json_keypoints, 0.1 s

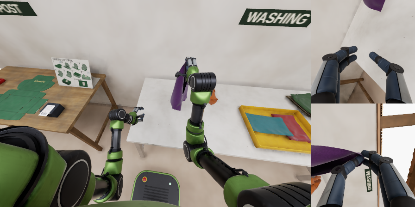R 675 -92 540, 99 13 11, -11 -1 99, 0, tips 0 -7 146, 12 4 147, -12 3 147. L 544 177 169, 81 -32 -48, -58 -37 -73, 28, tips 0 23 146, 12 -22 147, -12 -22 147. Base. Head 8 52. Camera 108 11 861, 61 9 -79, 14 -99 0
{"right": {"points": [556.4, -108.2, 527.7, 675.7, -92.2, 530.5, 673.6, -92.5, 550.4], "thumb": [0.0, -6.7, 145.8], "index": [11.5, 4.3, 147.3], "middle": [-11.5, 3.1, 147.0]}, "left": {"points": [446.3, 216.2, 226.9, 530.0, 168.5, 151.5, 557.8, 186.4, 186.2], "thumb": [0.0, 23.2, 145.7], "index": [11.5, -21.8, 147.0], "middle": [-11.5, -21.9, 147.0]}, "base": [0.0, 0.0, 0.000], "head": [0.140, 0.907]}

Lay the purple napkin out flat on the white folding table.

{"right": {"points": [556.4, -108.3, 527.7, 675.7, -92.4, 530.4, 673.6, -92.6, 550.7], "thumb": [0.0, 8.1, 138.8], "index": [11.5, -8.8, 141.2], "middle": [-11.5, -9.2, 141.2]}, "left": {"points": [446.4, 208.1, 226.4, 532.6, 149.6, 162.1, 559.8, 174.4, 194.9], "thumb": [0.0, 23.5, 145.6], "index": [11.5, -22.2, 146.9], "middle": [-11.5, -22.8, 147.0]}, "base": [0.1, 0.0, 0.000]}
